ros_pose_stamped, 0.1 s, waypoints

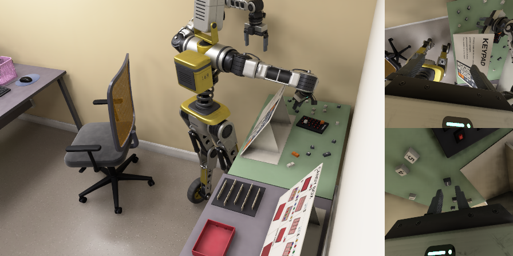R 403 -308 39, 4 37 -93, -99 11 1, 30. L 260 -131 422, 0 0 -100, 0 -100 0, 110. Base. Camera -1010 -1199 1197, 47 64 -61, 74 -66 -12
right_pose: {position: {x: 0.4034, y: -0.3077, z: 0.0386}, orientation: {x: -0.654, y: 0.732, z: 0.130, w: 0.141}}
right_gripper: {position: 0.0300}
left_pose: {position: {x: 0.2597, y: -0.1306, z: 0.4220}, orientation: {x: 1.000, y: 0.001, z: 0.000, w: 0.000}}
left_gripper: {position: 0.1100}
base: {forward: 0.0000, left: 0.0000, turn_left: 0.000}

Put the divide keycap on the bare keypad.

right_pose: {position: {x: 0.4028, y: -0.3079, z: 0.0225}, orientation: {x: -0.653, y: 0.732, z: 0.129, w: 0.141}}
left_pose: {position: {x: 0.2596, y: -0.1307, z: 0.4219}, orientation: {x: 1.000, y: 0.001, z: 0.000, w: 0.000}}
base: {forward: -0.0006, left: 0.0000, turn_left: 0.000}
